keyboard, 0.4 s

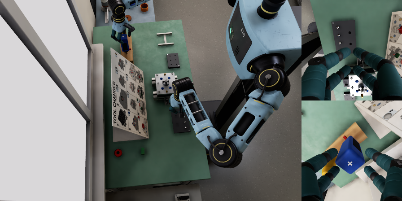R -174 1039 846, 0 100 0, -59 0 -81, 46, tips 19 -31 131, 19 31 131, -19 31 131, -19 -31 131. L 107 1073 441, 0 100 -1, -100 0 -1, 3, tips 19 10 131, 19 -10 131, -19 -9 131, -19 10 131. Base. Camera 2106, -2 91 41, 100 2 0

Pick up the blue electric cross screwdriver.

R> d1 f43
